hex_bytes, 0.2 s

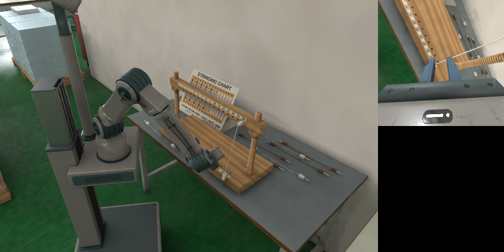R 116 783 926, 34 58 74, 75 -64 17, 24. Base. Camera 977, 0 55 83, 100 0 0

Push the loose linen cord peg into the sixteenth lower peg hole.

7A078C8547697DD9A9C82800800800
